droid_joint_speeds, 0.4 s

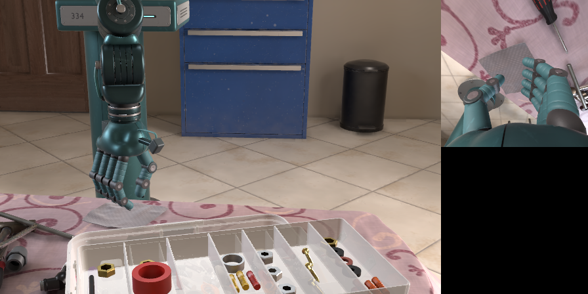R joints -16 79 79 1 22 58, 625 172 472, 1 -1 -100, 75 -67 1, 32, tips 0 -29 144, 35 22 147, 12 22 147, -12 22 146, -35 21 146. Camera 1595 414 886, -95 -6 -31, -7 100 0

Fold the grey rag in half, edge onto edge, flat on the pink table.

[0.01, 0.01, 0.01, 0.00, 0.00, 0.94, 0.84, 0.000, 0.008, 0.000, 0.000, 0.000, -0.001, 0.000, 0.000, -0.001, 0.000, 0.001, 0.000, 0.000, 0.000, 0.000]
